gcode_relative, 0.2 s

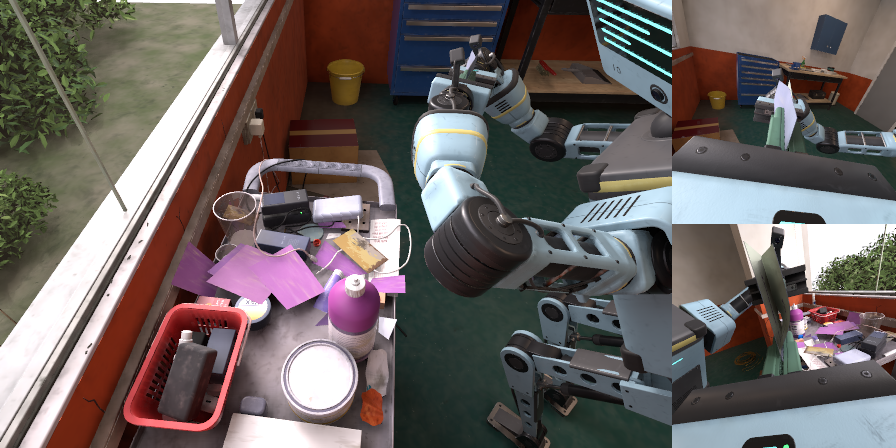R 538 78 1043, -38 92 2, 92 38 4, 2. L 526 102 1103, 38 -93 -3, -93 -37 -4, 2. Camera 135 859 1458, 51 -48 -71, -68 -73 0

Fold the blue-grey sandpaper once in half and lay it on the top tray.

T1 G91 G1 X0.0 Y0.0 Z0.0 A0.0 B0.0 C0.0 S0.0
T2 G91 G1 X-0.1 Y0.2 Z0.3 A0.0 B0.0 C0.0 S42.0
